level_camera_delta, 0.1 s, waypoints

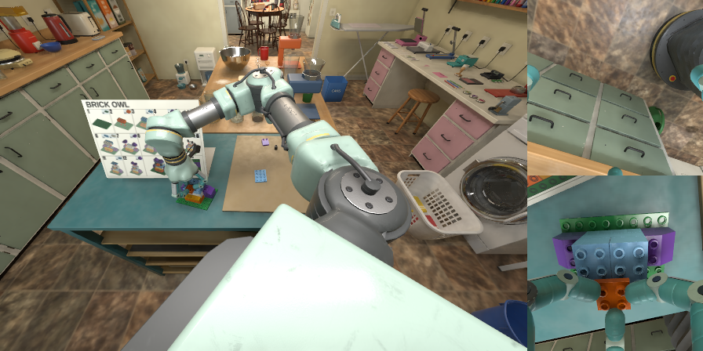R -256 505 361, -5 100 1, 65 4 -76, 23, tips 0 -23 132, 16 9 131, -15 9 132. L -521 342 -226, 0 100 0, 59 0 81, 142, tips 0 82 147, 71 -41 147, -71 -41 147. Base. Head -54 50. Camera 1437, 0 77 64, 100 0 0

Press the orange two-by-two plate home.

R500505500500500500486t500502499i495497497m504499498 L500500500500500500500 B500500500 E501500
